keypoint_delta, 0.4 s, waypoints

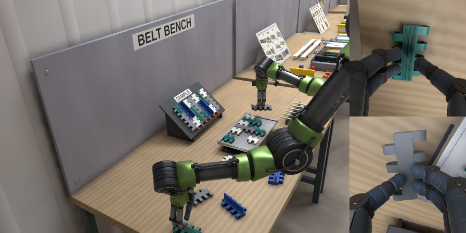R 390 718 1516, -1 100 1, -12 0 -99, 6, tips 0 -11 145, 12 12 147, -12 12 147. L -31 767 777, 0 100 0, 53 0 85, 16, tips 0 17 145, 12 -16 147, -12 -16 146. Base. Camera 1641, -4 45 89, 100 8 0

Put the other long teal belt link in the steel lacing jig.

R491490406510500491494500509t500515493i500488495m500488495 L500501500497499497501499505t500500500i500499500m500500500 B501500500
